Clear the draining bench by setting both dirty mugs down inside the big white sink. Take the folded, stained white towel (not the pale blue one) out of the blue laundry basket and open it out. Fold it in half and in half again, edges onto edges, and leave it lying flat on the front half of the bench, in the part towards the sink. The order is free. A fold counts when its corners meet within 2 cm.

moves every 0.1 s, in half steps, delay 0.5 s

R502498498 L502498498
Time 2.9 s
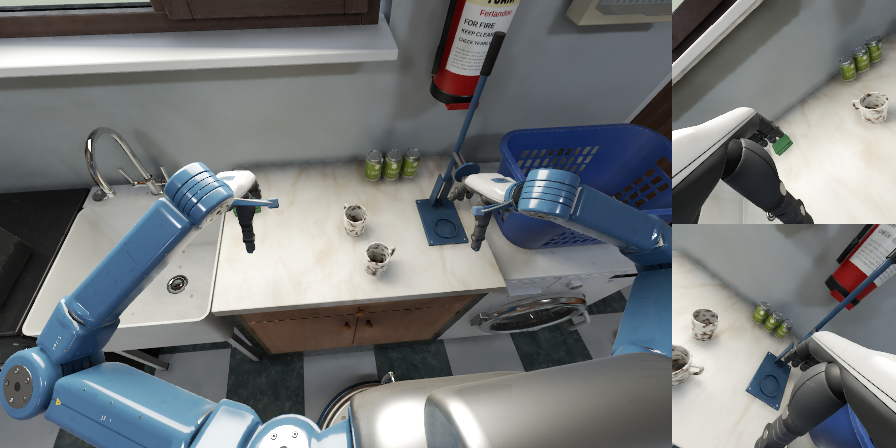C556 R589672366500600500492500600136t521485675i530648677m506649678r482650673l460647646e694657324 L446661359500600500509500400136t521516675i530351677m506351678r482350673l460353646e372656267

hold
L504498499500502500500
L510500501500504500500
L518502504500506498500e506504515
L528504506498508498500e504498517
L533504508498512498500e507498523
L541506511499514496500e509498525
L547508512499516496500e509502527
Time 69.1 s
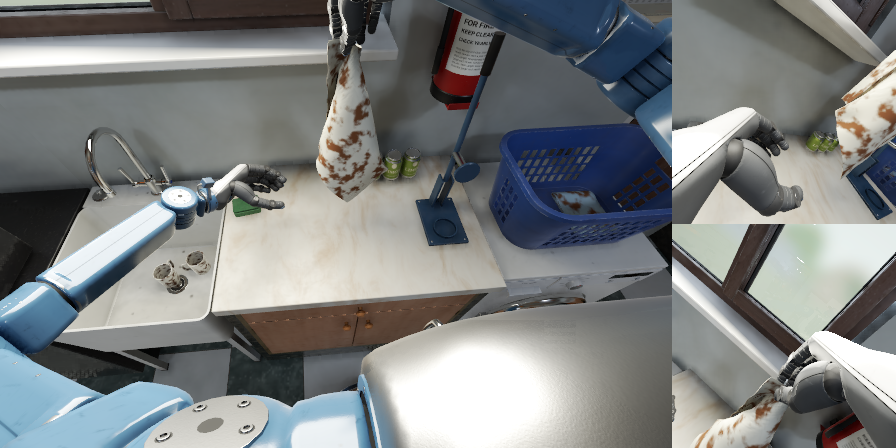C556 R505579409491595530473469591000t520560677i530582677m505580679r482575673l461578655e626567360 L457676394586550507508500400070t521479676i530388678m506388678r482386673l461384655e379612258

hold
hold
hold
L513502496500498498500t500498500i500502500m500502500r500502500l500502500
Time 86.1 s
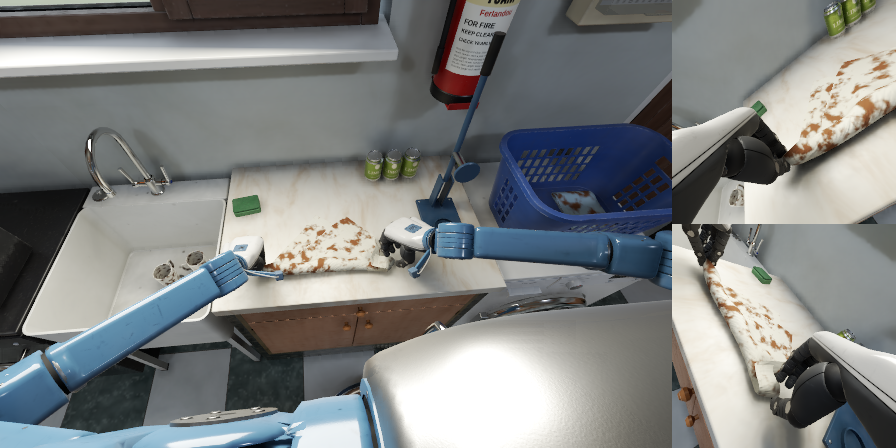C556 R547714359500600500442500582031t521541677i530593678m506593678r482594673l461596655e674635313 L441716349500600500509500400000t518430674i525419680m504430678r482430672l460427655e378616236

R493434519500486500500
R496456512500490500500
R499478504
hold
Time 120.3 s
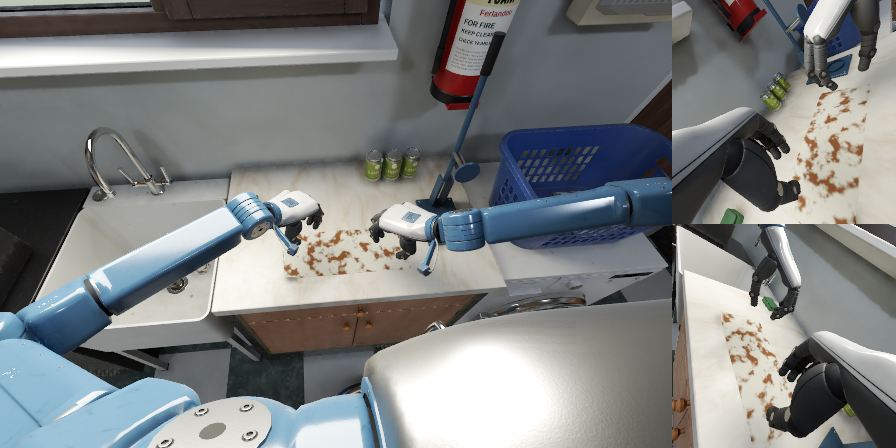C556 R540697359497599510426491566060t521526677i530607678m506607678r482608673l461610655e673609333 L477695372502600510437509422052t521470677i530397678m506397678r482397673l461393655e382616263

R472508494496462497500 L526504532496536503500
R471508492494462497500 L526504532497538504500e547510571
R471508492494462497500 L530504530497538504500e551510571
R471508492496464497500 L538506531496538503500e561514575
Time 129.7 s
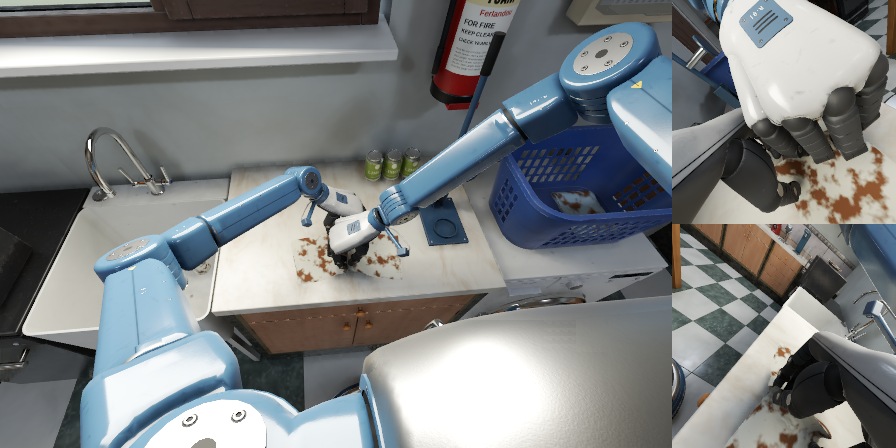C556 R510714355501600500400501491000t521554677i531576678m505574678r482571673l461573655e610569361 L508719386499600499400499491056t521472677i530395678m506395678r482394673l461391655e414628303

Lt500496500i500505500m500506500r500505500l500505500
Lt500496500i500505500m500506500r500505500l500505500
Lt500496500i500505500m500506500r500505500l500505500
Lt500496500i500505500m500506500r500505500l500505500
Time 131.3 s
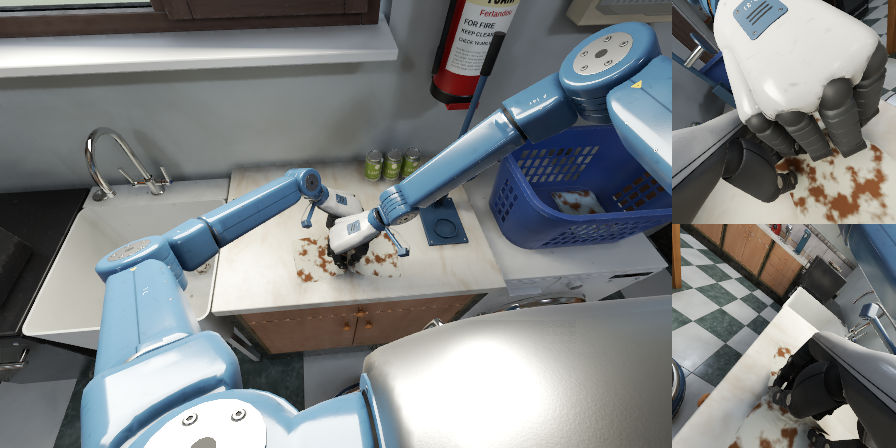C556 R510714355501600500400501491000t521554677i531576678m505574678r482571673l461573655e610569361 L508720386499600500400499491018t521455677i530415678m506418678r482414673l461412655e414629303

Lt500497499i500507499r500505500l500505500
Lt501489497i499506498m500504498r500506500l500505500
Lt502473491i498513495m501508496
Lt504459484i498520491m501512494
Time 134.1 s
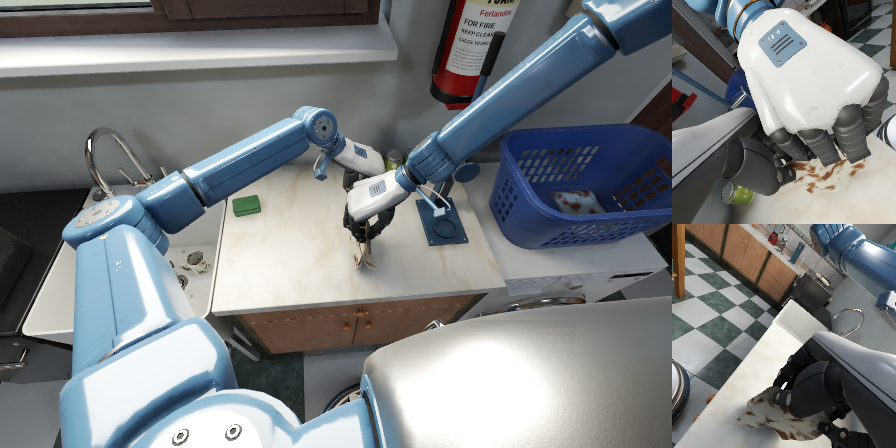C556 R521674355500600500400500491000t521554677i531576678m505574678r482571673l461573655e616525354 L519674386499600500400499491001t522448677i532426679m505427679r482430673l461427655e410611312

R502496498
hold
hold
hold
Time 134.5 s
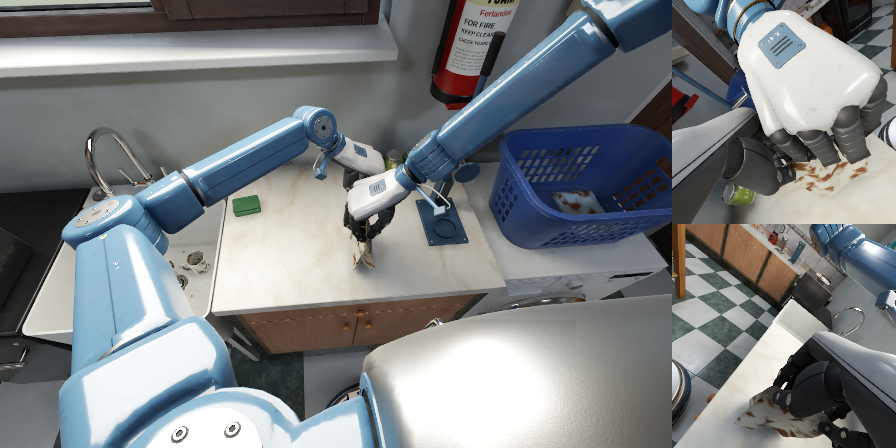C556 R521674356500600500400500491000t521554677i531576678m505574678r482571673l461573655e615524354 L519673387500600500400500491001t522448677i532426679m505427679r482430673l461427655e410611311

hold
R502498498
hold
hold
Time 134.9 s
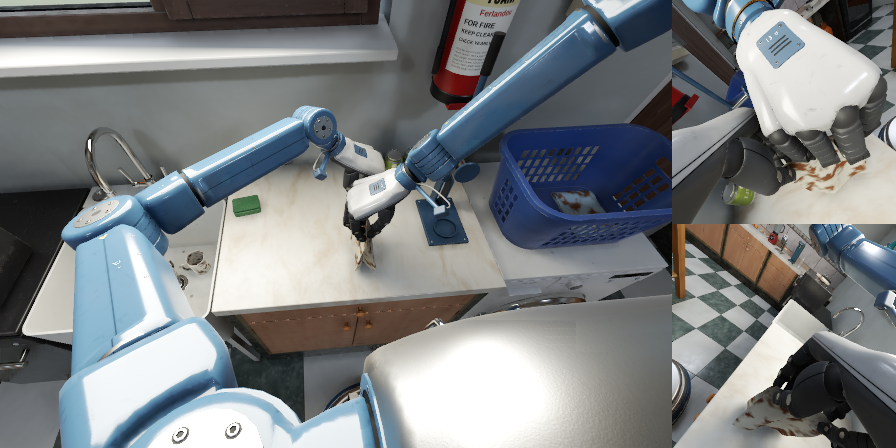C556 R521674356500600500400500491000t521554677i531576678m505574678r482571673l461573655e615524353 L519673386500600500400500491001t522448677i532426679m505427679r482430673l461427655e410611311

hold
hold
hold
hold
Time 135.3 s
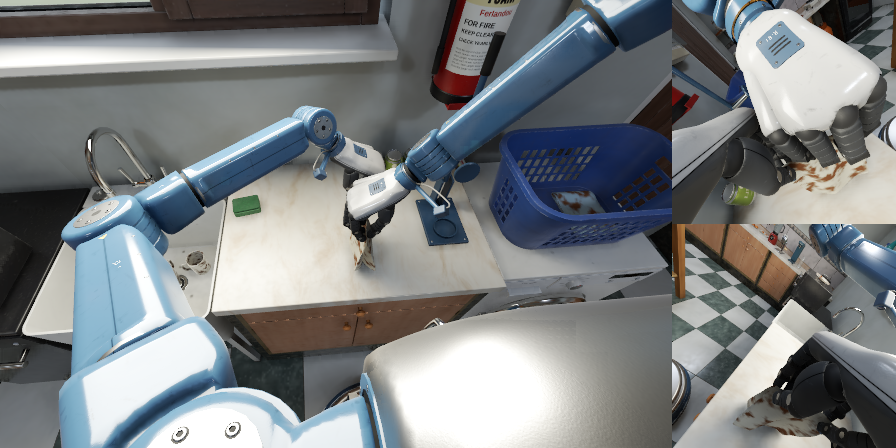C556 R521674356500600500400500491000t521554677i531576678m505574678r482571673l461573655e615524353 L519673387500600500400500491001t522448677i532426679m505427679r482430673l461427655e410611311

hold
hold
hold
hold
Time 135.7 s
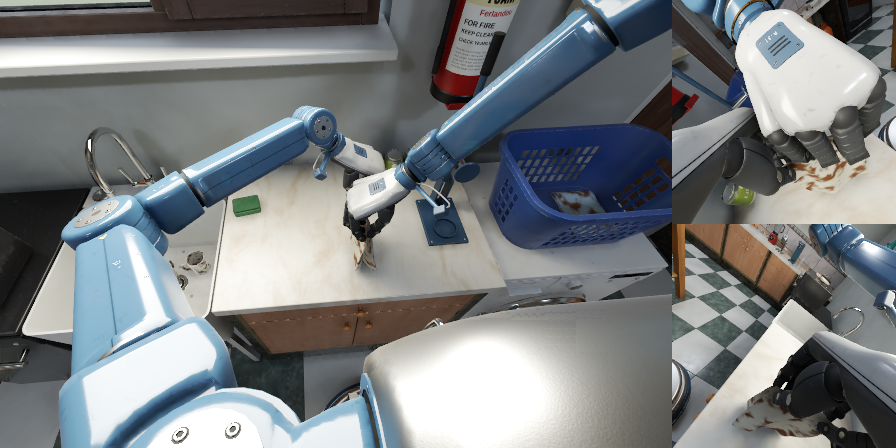C556 R521674356500600500400500491000t521554677i531576678m505574678r482571673l461573655e615524353 L519673386500600500400500491001t522448677i532426679m505427679r482430673l461427655e410611311

hold
hold
R493506495504500501500 L492504497
R483516494508500501500 L480512495
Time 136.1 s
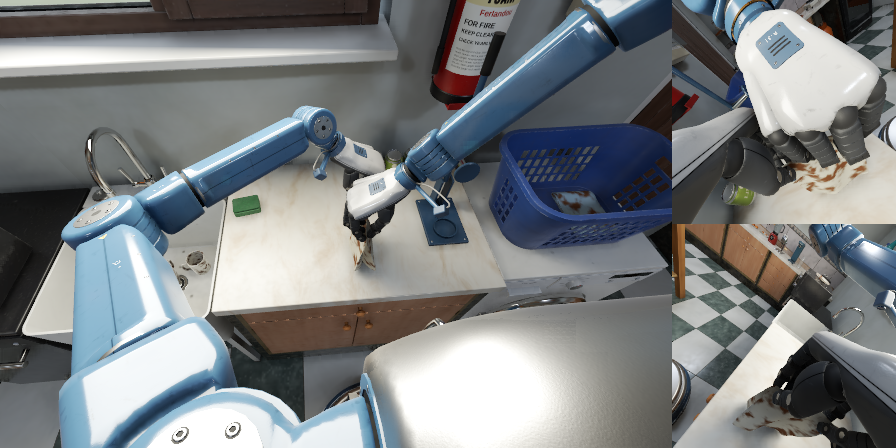C556 R521674356500600500400500491000t521554677i531576678m505574678r482571673l461573655e615524353 L519673386500600500400500491001t522448677i532426679m505427679r482430673l461427655e410611311

R461530489512500498500 L459528493501500494500
R443542490515500494500e453558518 L441540492500500486500
R421552486514500488500e407552514 L418552491501500478500
R411556486510500483500e370542503 L409556490502500472500
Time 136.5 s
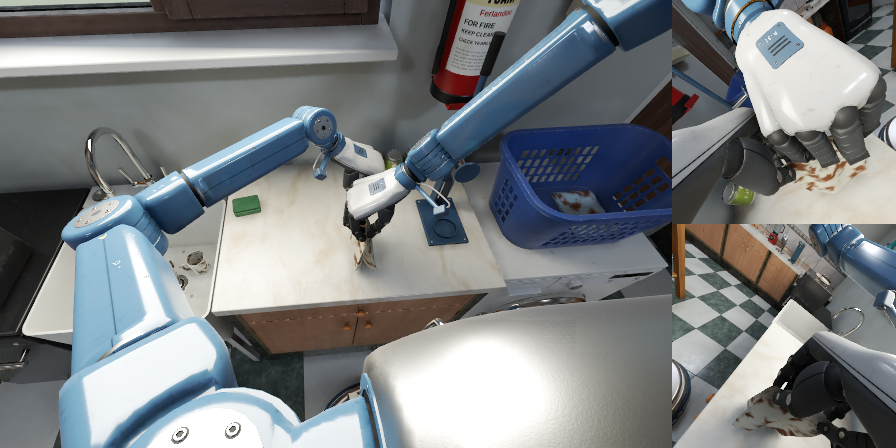C556 R521674356500600500400500491000t521554677i531576678m505574678r482571673l461573655e615524353 L519673386500600500400500491001t522448677i532426679m505427679r482430673l461427655e410611311

R407556486507500481500e342524487 L405558490502500468500
R413556485505500480500e340524475 L413560489502500468500
R431548489504500482500e355518467 L429552491501498474500
R449540491502500486500e376516464 L448544493503498480500
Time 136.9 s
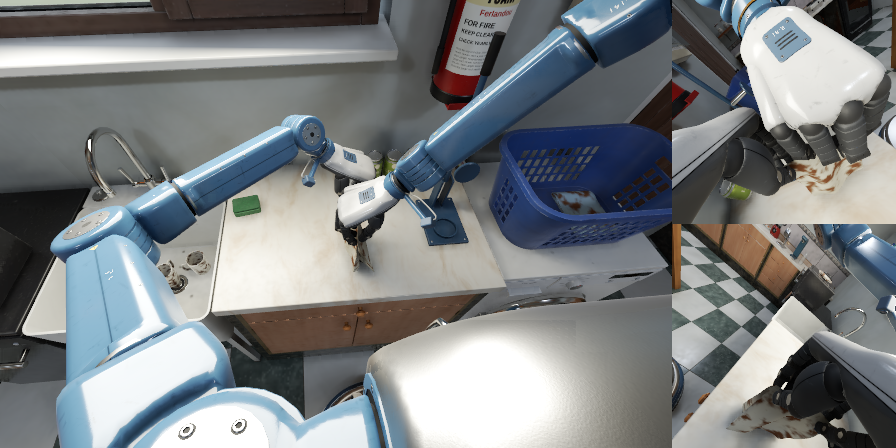C556 R514679355502600507400503491000t521554677i531576678m505574678r482571673l461573655e611532356 L512678386504600500400504491001t522448677i532426679m505427679r482430673l461427655e405614305

R456536496501500490500e403524469 L456538494502500482500
R448542495501500490500e445566491 L450546494501500480500
R436552494502500486500e482616512 L438556494501500478500
R431558491500500484500e496644516 L430564493501500476500
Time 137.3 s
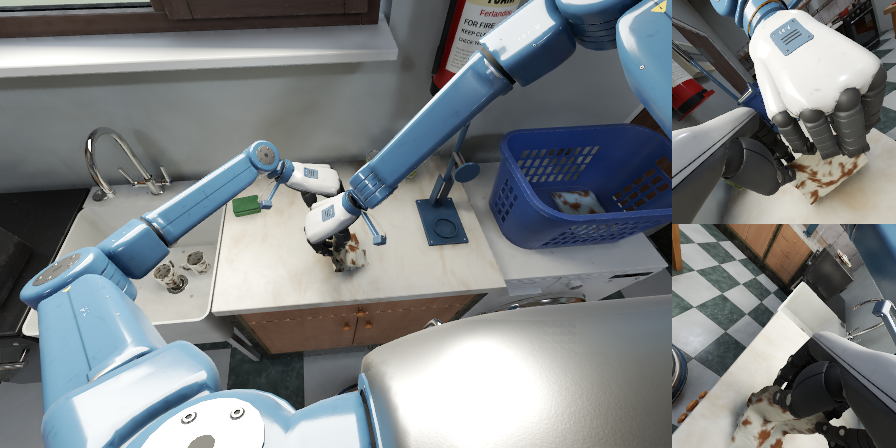C556 R499690354514598511401515492000t521554677i531576678m505574678r482571673l461573655e582538354 L496688385523597502403523492001t522448677i532425679m505427679r482430673l461427655e398621290

R428558493498502484500e486650502 L428564493501500474500e526526501
R430556493500502486500e474646486 L431562491501500474500e545542514
R437552492500500486500e467636474 L436556494501500478500
R452538494501500490500e471608472 L457544490500502484500
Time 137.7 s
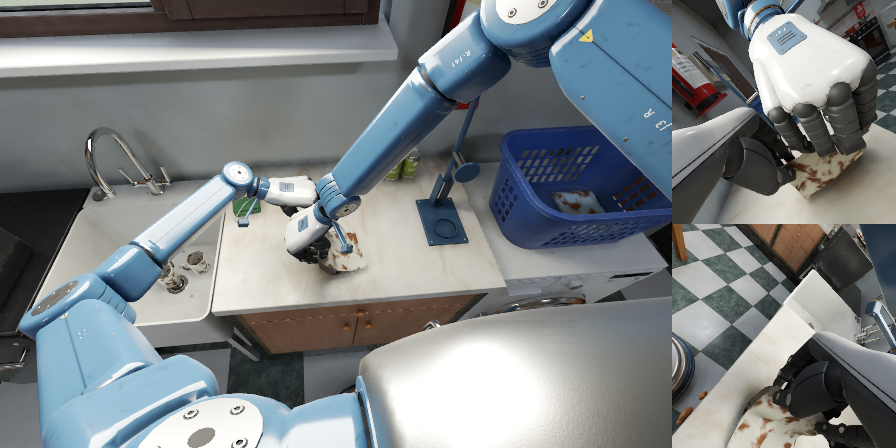C556 R488699353525596511404526492000t521554677i531576678m505574678r482570673l461573655e563543349 L485697383538592504408539492000t522448677i532425679m505427679r482430673l461427655e398628282

R472524494501500494500e477576477 L472526494499502490500
R490512499e488540486 L490510497
R498502498e493520493 L500500498
hold
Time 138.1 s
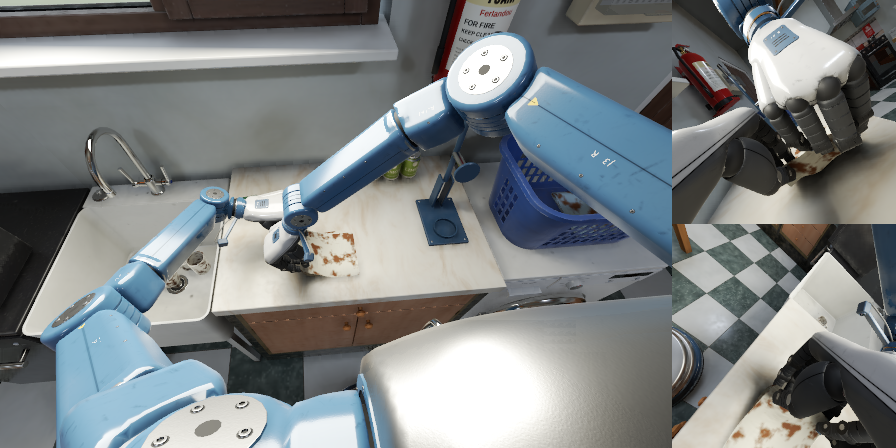C556 R473712352538592509408539492000t521554677i531576678m505574678r482570673l461573655e559571349 L469711383557582506418557493000t522447677i532425679m505427680r482430673l461427655e403636280

hold
hold
hold
hold
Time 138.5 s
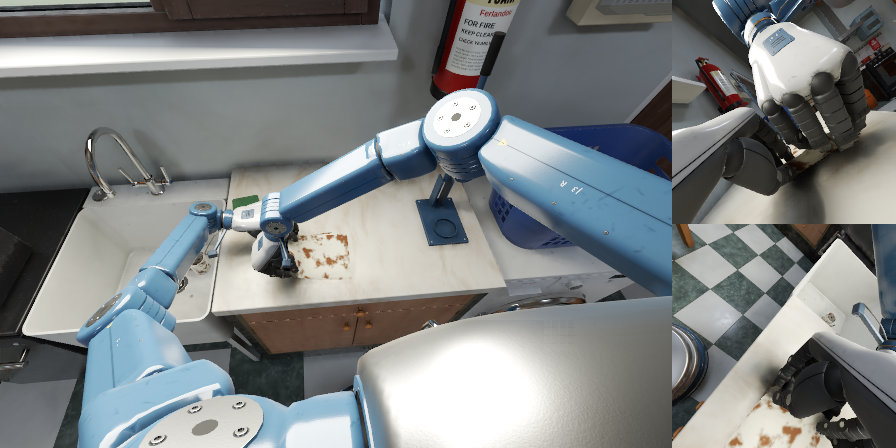C556 R466719351544590508411544492000t521554677i531576678m505574678r482570673l461573655e555586345 L462718381565576506425565493000t522447677i532425679m505427680r482430673l461427655e409641284

R492496497502500502500 L492496497
R482496498501500504500e497530492 L480496495
R469496494499500508500e499548490 L467496494
R462498495499500508500e502556486 L461498493
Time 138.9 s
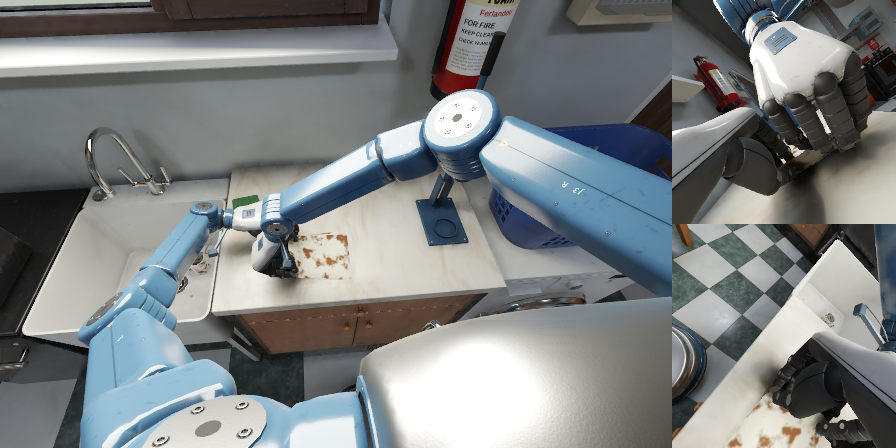C556 R465719351543590509410544492000t521554677i531576678m505574678r482570673l461573655e555586345 L463718381564577505424564493000t522447677i532425679m505427680r482430673l461427655e409640284

R464496495501500508500e496548485 L462498495
R474496495501500506500e494538487 L472498494
R488496496 L486496496
hold
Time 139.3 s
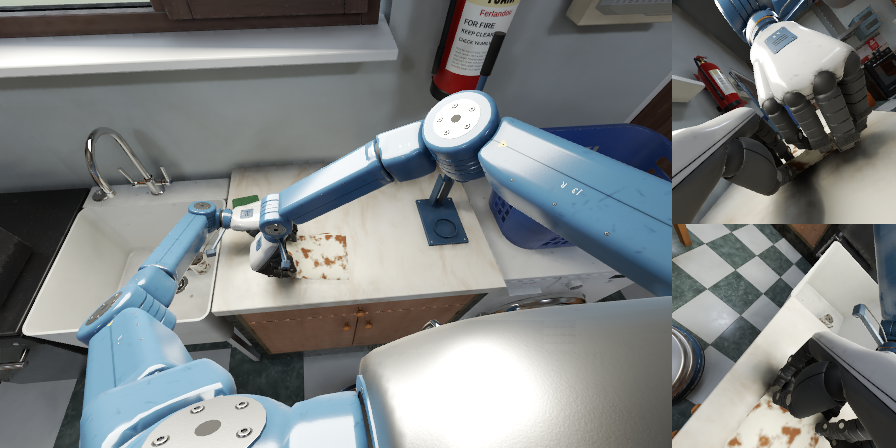C556 R463718351542590509410543492000t521554677i531576678m505574678r482570673l461573655e555587345 L460718381564577505424564493000t522447677i532425679m505427680r482430673l461427655e409640284

R502498498
hold
hold
hold
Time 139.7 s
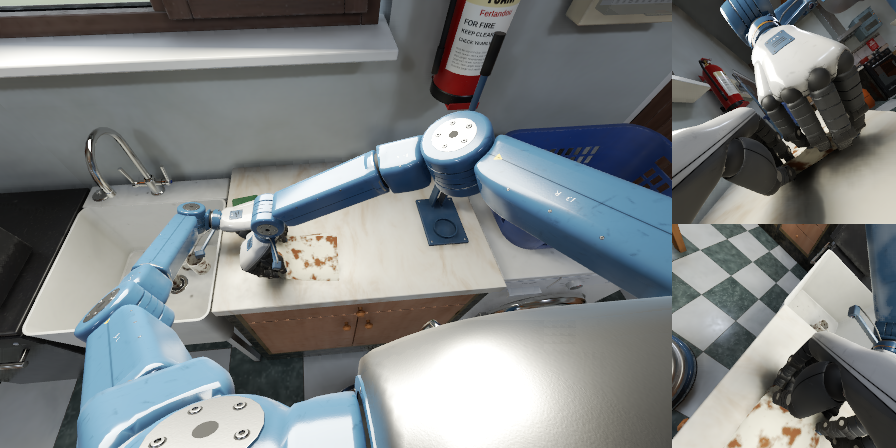C556 R456718350538592509408538492000t521554677i531576678m505574678r482570673l461573655e555595343 L453718381564576505424565493000t522447677i532425679m505427680r482430673l461427655e409639285

R512490498500502502500e512510504 L510490497500500502500
R524480499499500504500e534508515 L524480499501500506500
R546464502501500508500e569508531 L544462502500500512500
R562448502501500510500e598512539 L562446502500500518500
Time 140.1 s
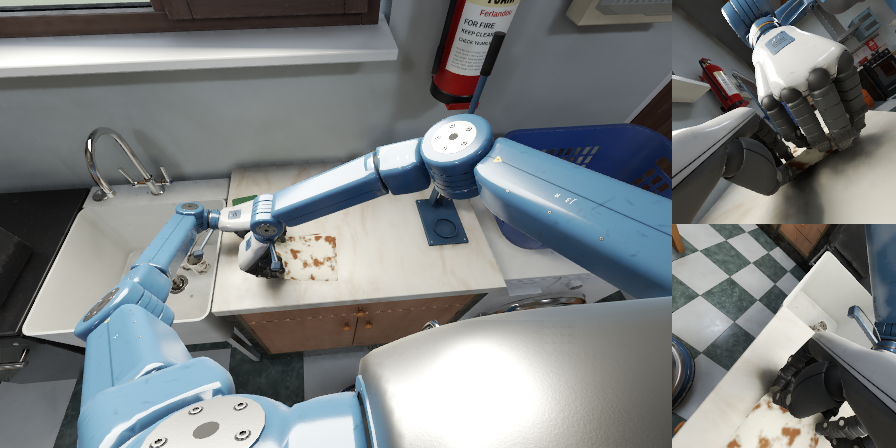C556 R455719350537592509408538492000t521554677i531576678m505574678r482570673l461573655e555596343 L452718381564577505424564493000t522447677i532425679m505427680r482430673l461427655e409639285

R576438506500500512500e626532537 L576434504499500520500
R582436507498500512500e634542528 L582430505499498520500
R584436507498500512500e626524523 L582428505499498522500
R584436507498500512500 L582428507499500522500
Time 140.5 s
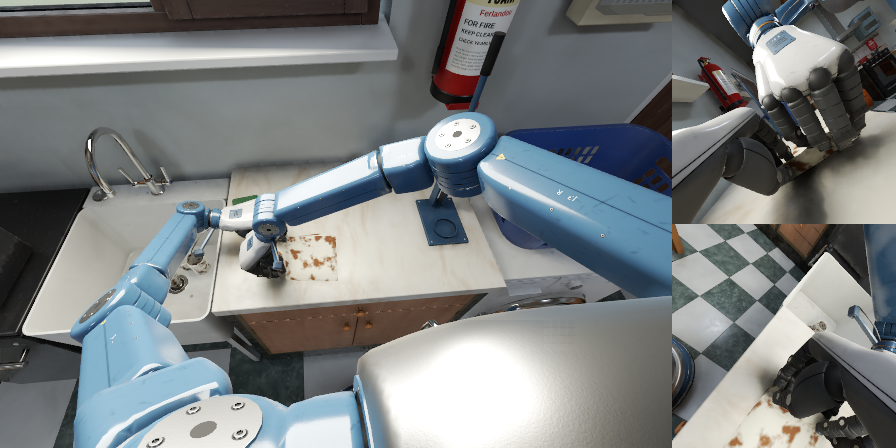C556 R456718350536593508407537492000t521554677i531576678m505574678r482570673l461573655e559595345 L453717381563577505423564493000t522447677i532425679m505427680r482430673l461427655e407638284

R582436505499500510500 L582428507499500520500
R582438505497500508500 L582430505499500520500
R582436507497500510500 L584430505499500522500e502462545
R584438507497500510500 L586432505499500522500e509462554
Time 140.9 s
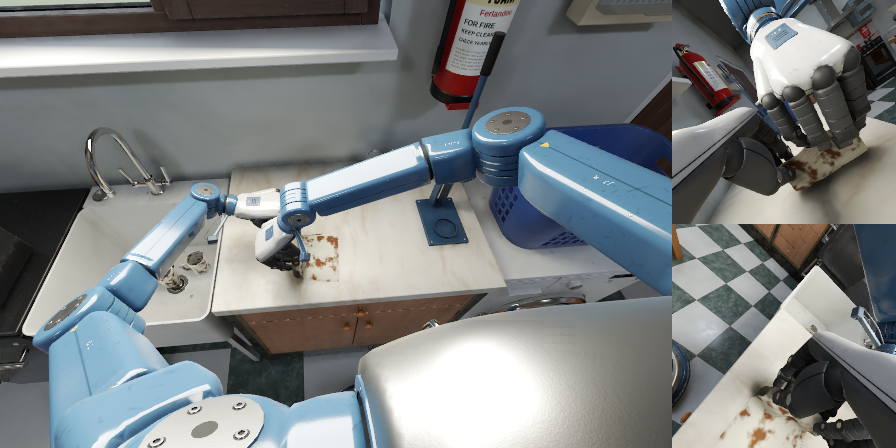C556 R470706351527596510404528492000t521554677i531576678m505574678r482570673l461573655e584599353 L467706382551586504414551493000t522447677i532425679m505427680r482430673l461427655e399632279

R586442505497500508500 L588436505499500520500e517468557
R584448505497500506500 L586444503500500518500e525476558
R580456504497500506500 L582450505500500514500e531480558
R574462504497500506500 L574458504500500512500
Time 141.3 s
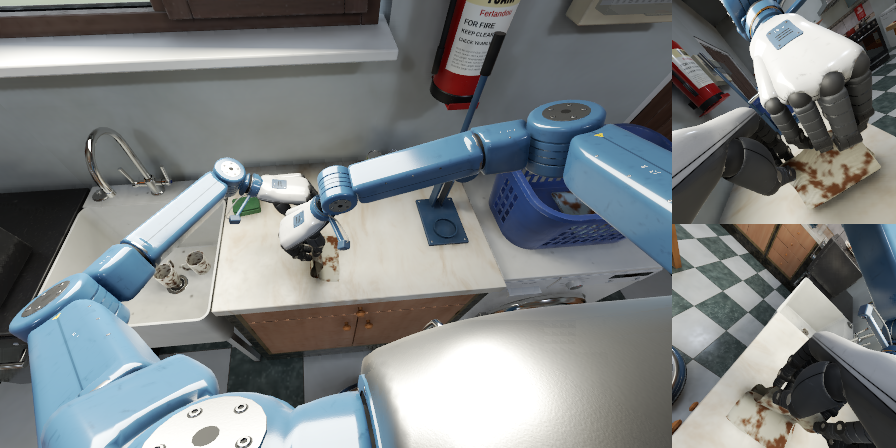C556 R485694352518598510402519492000t521554677i531576678m505574678r482570673l461573655e608596357 L482693383536593502407536492000t522448677i532425679m505427679r482430673l461427655e396625283

R558472504 L556468501501500510500
R538482501498502502500e531482494 L536480501
R510496497e504490501 L508494499
R486510496498500498500e479506505 L488508496
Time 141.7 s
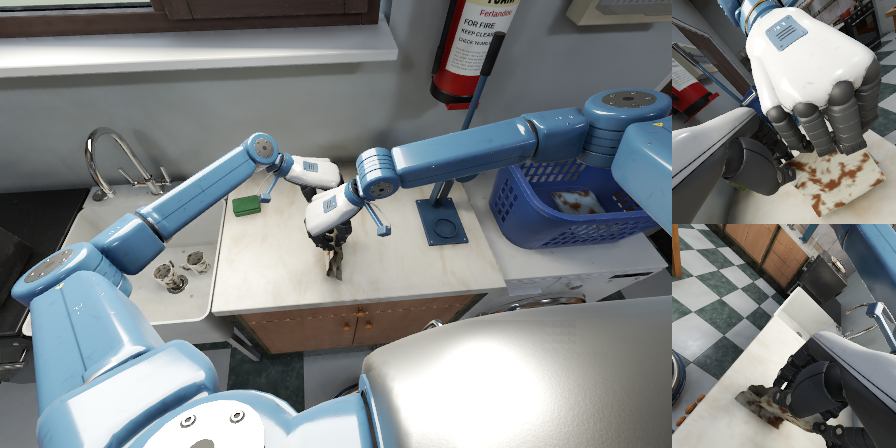C556 R499683354512599509401513491000t521554677i531576678m505574678r482570673l461573655e630590357 L497683385523597501403523491000t522448677i532425679m505427679r482430673l461427655e398617294

R464524495 L464522495
R450532494501500494500 L450532494501500496500
R442534492 L441536492501500494500
R439532490501500496500 L439532490501500492500
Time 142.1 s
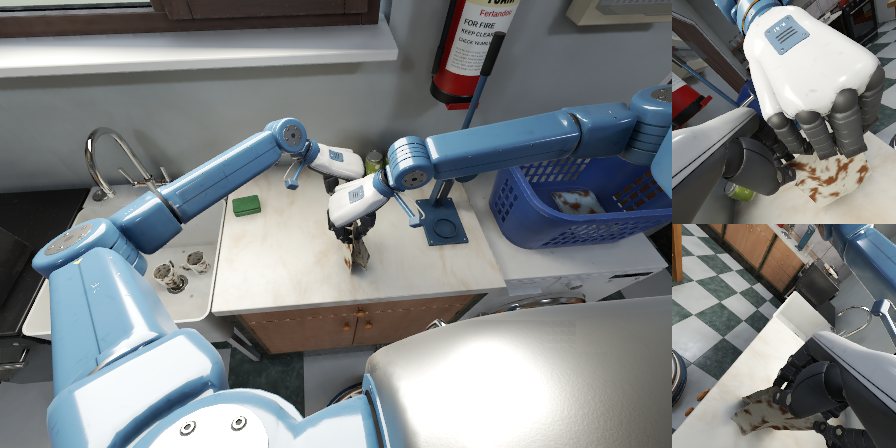C556 R512676355508599508401508491000t521554677i531576678m505574678r482571673l461573655e644586354 L509676386514599501401514491000t522448677i532425679m505427679r482430673l461427655e402614302

R439526490503500496500 L439528492501500492500
R441520490503500496500e425514506 L438522494501500494500e487504476
R441516490502500498500e427512505 L442518492499500494500e488500480
R444514493502500498500e433512501 L442514494
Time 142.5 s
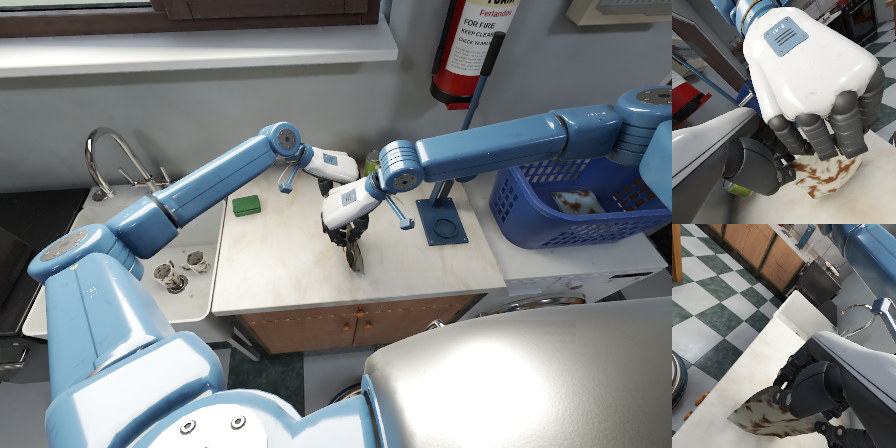C556 R507680355509599507401510492000t521554677i531576678m505574678r482571673l461573655e637589355 L504679386515599501401515491000t522448677i532425679m505427679r482430673l461427655e400615298

R457510492e446514499 L456512494501500496500
R472506494502500500500e462508499 L470506496500500498500
R488500496e480504499 L489502494
R498498498500500500500e492504499
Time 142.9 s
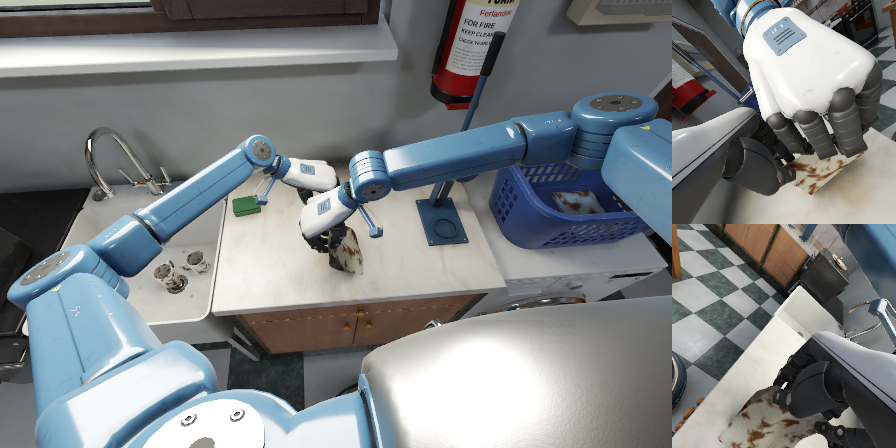C556 R495686353513599508401514492000t521554677i531576678m505574678r482571673l461573655e622593357 L492685384521598502403521492000t522448677i532425679m505427679r482430673l461427655e396618290

hold
hold
hold
hold
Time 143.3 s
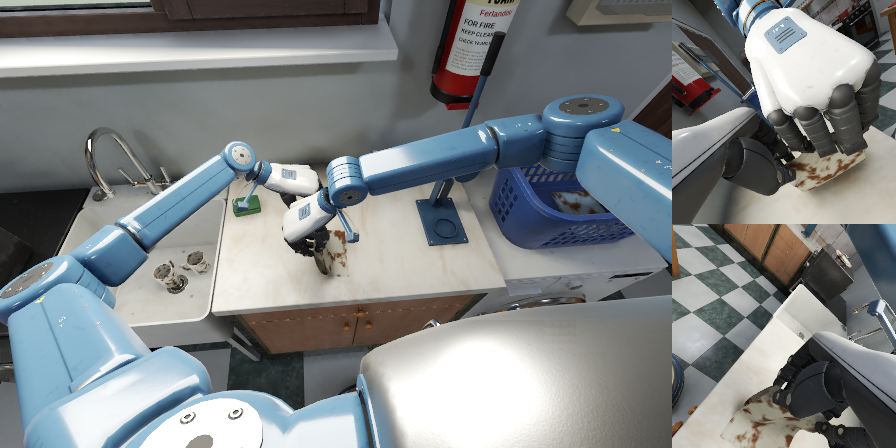C556 R485689352515599508402516492000t521554677i531576678m505574678r482571673l461573655e611594357 L482688384524597502403524492000t522448677i532425679m505427679r482430673l461427655e393617286

hold
hold
hold
R494496497 L494496497500500498500
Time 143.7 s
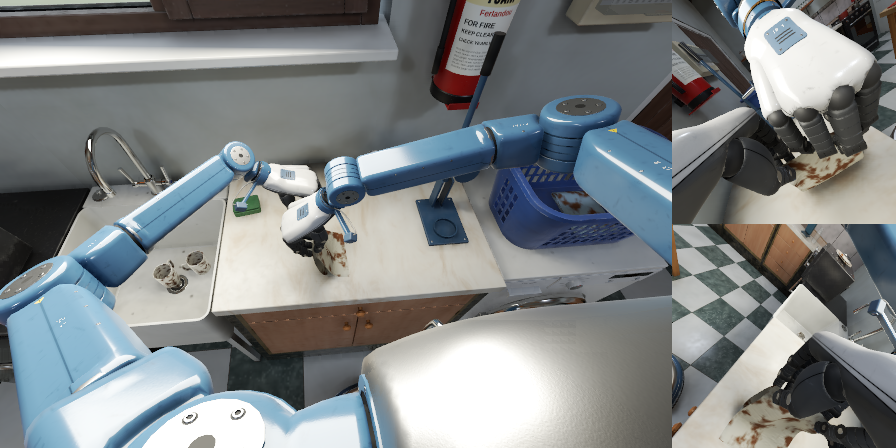C556 R484689352515599508402516492000t521554677i531576678m505574678r482571673l461573655e610594357 L482688383524597502403524492000t522448677i532425679m505427679r482430673l461427655e393617286

R484496496 L482496496
R471496494 L468496496501500496500
R464496495502500498500 L464496495501500496500
R466496496 L467498494
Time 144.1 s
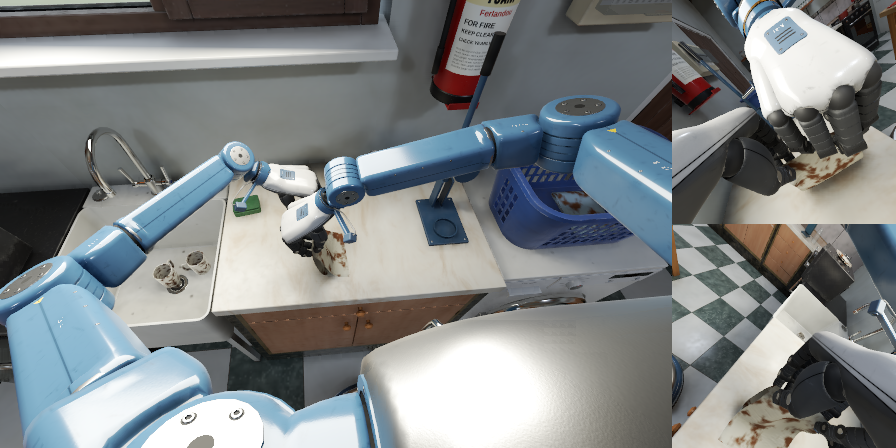C556 R484689352515599508402516491000t521554677i531576678m505574678r482571673l461573655e610594357 L481688383524597502403524492000t522448677i532425679m505427679r482430673l461427655e393617286

R474496495500500498500 L476498495500500498500
R490498497 L488496496
hold
L504496499
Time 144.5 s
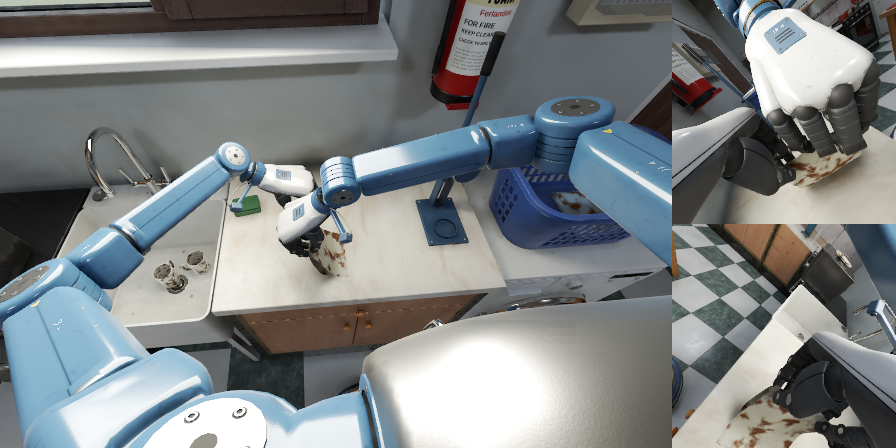C556 R482689352515599508402516491000t521554677i531576678m505574678r482571673l461573655e607595357 L479688383525597502404525492000t522448677i532425679m505427679r482430673l461427655e392617284

hold
hold
hold
hold
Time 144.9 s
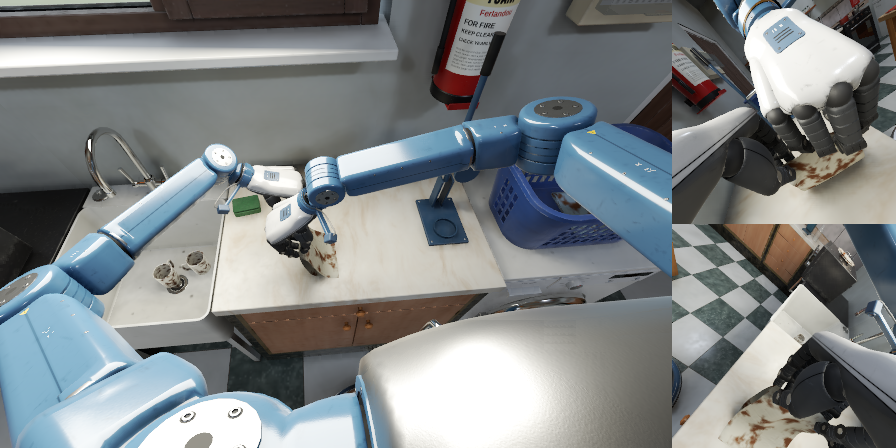C556 R475689352517598508402518491000t521554677i531576678m505574678r482571673l461573655e600595357 L472688383528596503404528492000t522448677i532425679m505427679r482430673l461427655e390617282

R501498496 L501498496
hold
R502498498
L502496498
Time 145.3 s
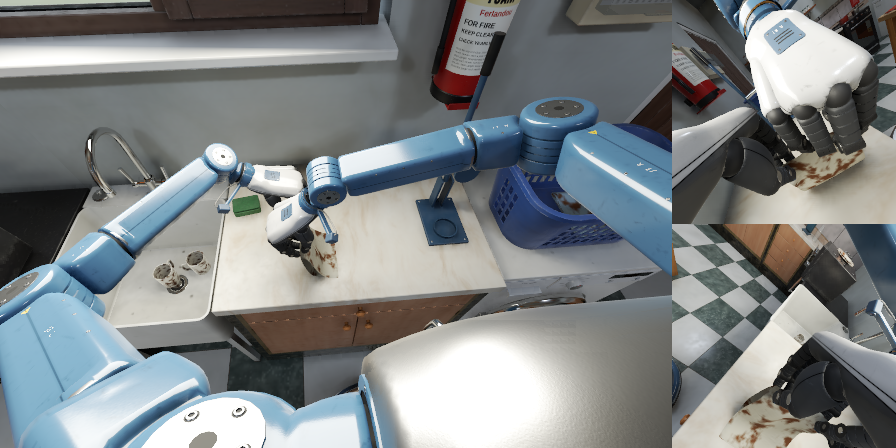C556 R476689352517598508402517492000t521554677i531576678m505574678r482571673l461573655e601595357 L473688383527596502404527492000t522448677i532425679m505427679r482430673l461427655e391617282

hold
hold
hold
hold
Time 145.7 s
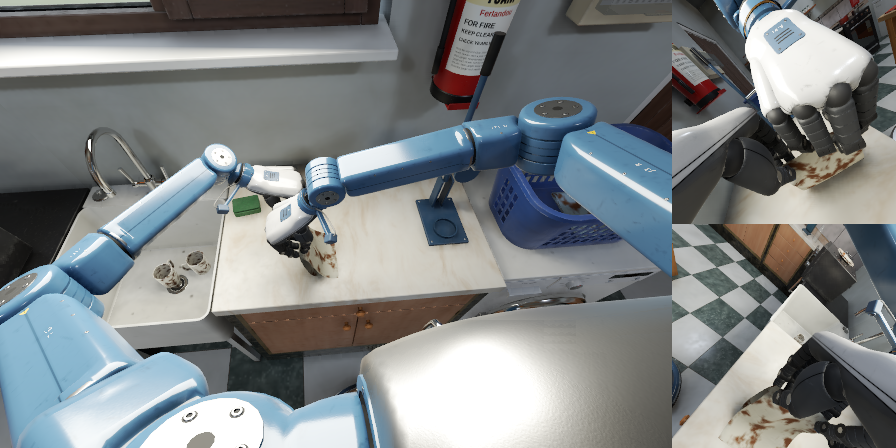C556 R475689352517598508402517491000t521554677i531576678m505574678r482571673l461573655e600595357 L472688383527596502404527492000t522448677i532425679m505427679r482430673l461427655e390617282

R495492495500500502500 L494492497500500502500
R485484494 L486484496499500506500
R469470494501500506500 L470470496499500510500
R455460492501500508500e466488500 L454460494498500514500
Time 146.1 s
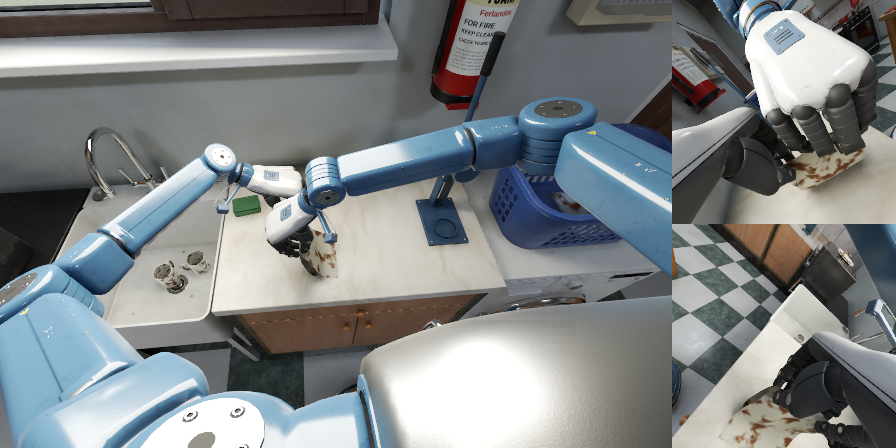C556 R475689352517598508402517492000t521554677i531576678m505574678r482571673l461573655e600595357 L472688383527596502404527492000t522448677i532425679m505427679r482430673l461427655e390617282

R443452490501500510500 L442452494498500518500
R437450492498500512500 L441450492499500522500
R441458492498500516500 L442458492499500524500e485456508
R448468493500500518500 L450466494497500524500
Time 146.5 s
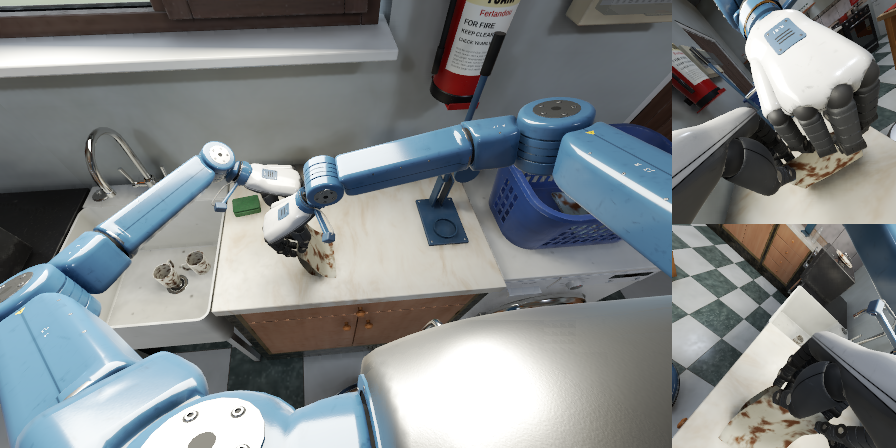C556 R473687352516598508402516492000t521554677i531576678m505574678r482570673l461573655e599595357 L470686383525597502404525492000t522448677i532425679m505427679r482430673l461427655e390616281

R465478493500500516500 L466476498497500520500
R480486495500500512500 L480484497498500514500
R502498498499500508500 L500498498
R520510499497500506500 L520508499499500504500
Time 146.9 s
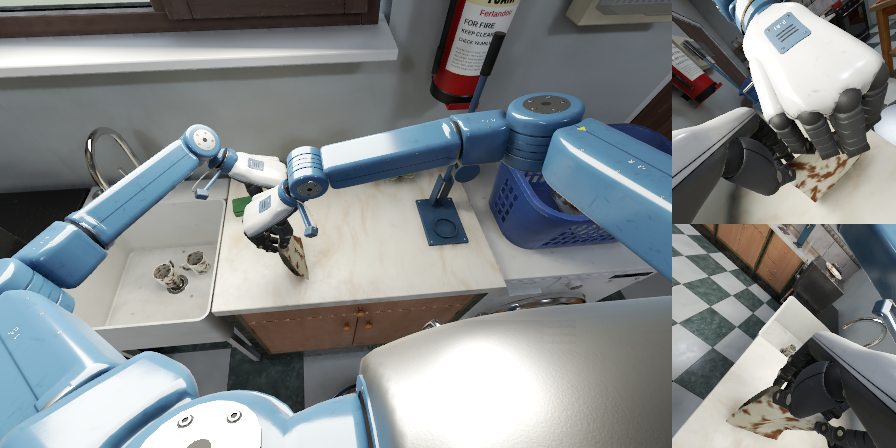C556 R460679350509599507401509491000t521554677i531576678m505574678r482571673l461573655e593593356 L457678381512599502401512491000t522448677i532425679m505427679r482430673l461427655e385608280

R548526502497500510500 L548524500499502508500
R570538505496500516500e583540497 L568536503498502512500
R588548509495500524500e610552490 L588546505500500516500
R596554508494500528500 L592552506500500518500
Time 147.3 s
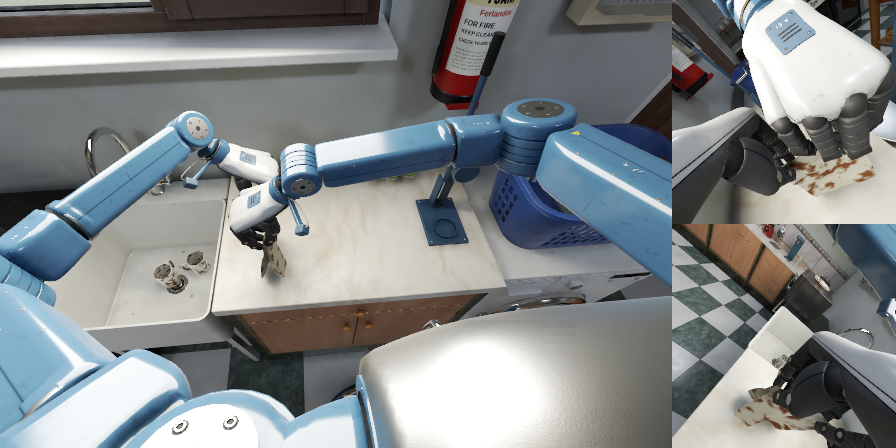C556 R453675350500600507400501491000t521554677i531576678m505574678r482571673l461573655e591595356 L450674381501600500400501491000t522448677i532425679m505427679r482430673l461427655e383602280

R596558508494500529500 L592554504500500518500
R590560506494500529500 L588552503500500518500e553528557
R576556504494500528500 L574548502502500516500e550522553
R564550502495500524500 L562544502502502514500
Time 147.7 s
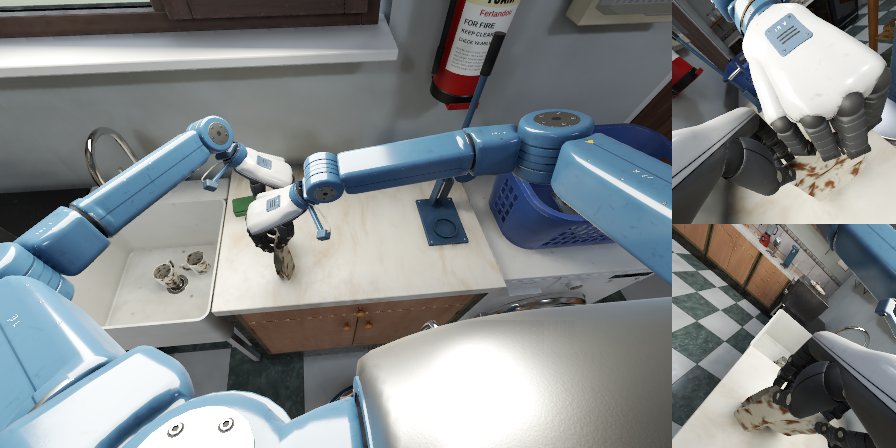C556 R460680350494600505401494491000t521554677i531576678m505574678r482571673l461573655e602600355 L457679381496600499400496492000t522448677i532425679m505427679r482430673l461427655e386604285

R554544503495500520500 L554542501500502512500
R552544505496500518500 L552540501500500512500
R552542503496500518500 L550538501500500512500
R554542501498500518500e555614404 L552538501500500512500
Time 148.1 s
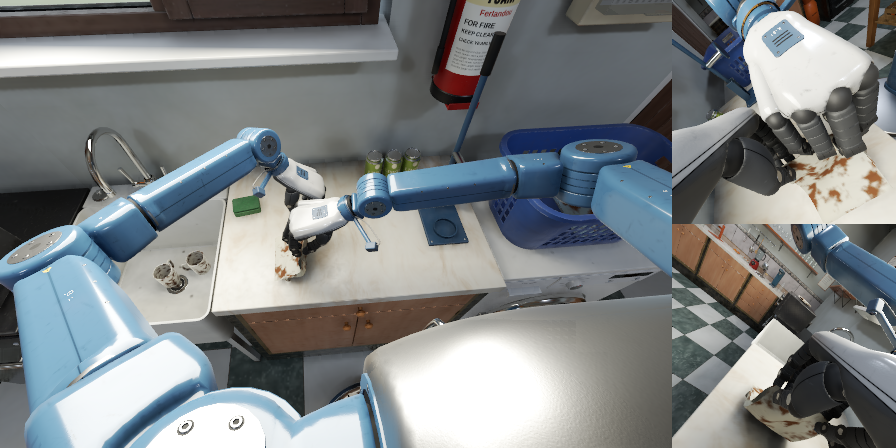C556 R477691352474596502404474491000t521554677i531577678m505574678r482571673l461573655e627612350 L474690383483599497402483491000t522448677i532425679m505427679r482430673l461427655e395610295

R558544502497500520500e545608399 L556540501500500512500
R560548502497498522500e535598400 L558542502500500514500
R562552504495498522500e524596396 L558546502500502514500
R560552504497500524500e512590397 L560546504500502514500
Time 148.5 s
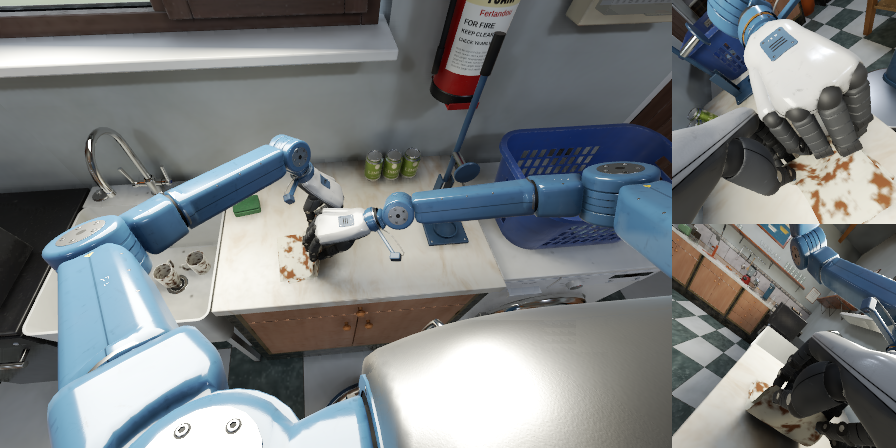C556 R489701353458591499410458492000t521555677i531577678m505575678r482571673l461573655e641620343 L486701384473596497404472492000t522448677i532425679m505428679r482430673l461427655e404614304

R552546503497500520500e501570415 L550540503500500512500
R538534501498500514500 L538526501501500508500
R520516501497500508500 L520514499501500504500
R506506497
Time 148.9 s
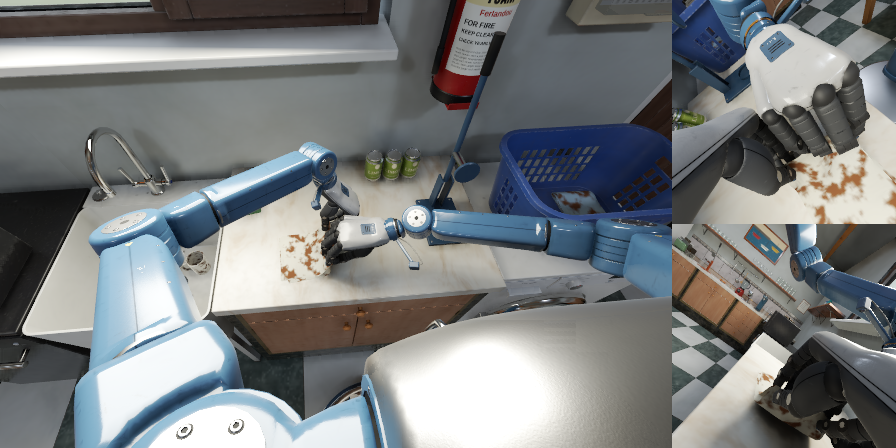C556 R499709354448585497415448492000t521555677i531577678m505575678r482571673l461573655e652640324 L495708385465594496407465492000t522448677i532426679m505428679r482430673l461427655e415619311

R498498498500500500500
hold
hold
hold
